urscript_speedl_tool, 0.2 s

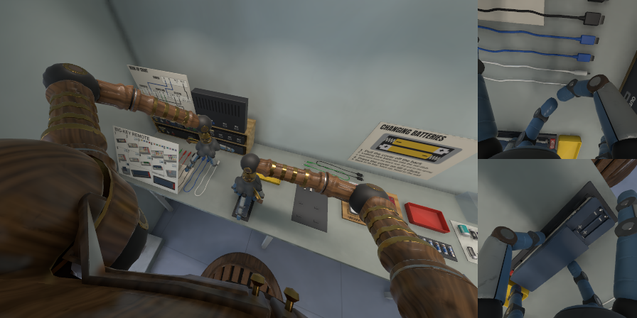R 44 799 375, -1 100 -3, -94 0 34, 64, tips 0 -42 179, 128 0 172, 0 41 179, -127 0 172. L -166 760 578, 0 100 -1, -50 1 87, 7, tips 0 13 163, 146 0 158, 0 -13 163, -146 0 158. Base. Head 20 52. Camera 838, 0 79 62, 100 0 0

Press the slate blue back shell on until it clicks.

speedl(in_tool([-0.001, -0.001, -0.006, 0.00, 0.00, 0.00]), a=5) # right
rq_move(171) # right
set_thumb([0.000, 0.000, 0.000]) # right
set_index([0.034, 0.000, -0.024]) # right
set_middle([0.000, 0.005, 0.000]) # right
set_ring([-0.022, 0.000, -0.017]) # right
speedl(in_tool([0.000, 0.000, 0.000, 0.00, 0.00, 0.00]), a=5) # left
rq_move(246) # left
set_thumb([0.000, 0.000, 0.000]) # left
set_index([0.000, 0.000, 0.000]) # left
set_middle([0.000, 0.000, 0.000]) # left
set_ring([0.000, 0.000, 0.000]) # left
set_base([0.000, 0.000, 0.00])
set_head([0.00, 0.00])
